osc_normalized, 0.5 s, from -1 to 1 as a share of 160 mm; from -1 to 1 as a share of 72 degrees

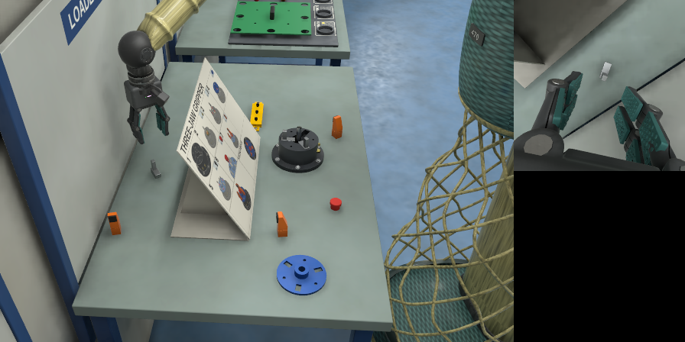R 932 -192 139, -1 0 -100, 91 41 -1, 56. Base. Camera 821 990 944, -11 -77 -63, -99 15 0

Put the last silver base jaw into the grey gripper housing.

[-0.003, 0.000, -0.358, 0.000, 0.000, 0.000, -0.01, 0.000, 0.000, 0.000]
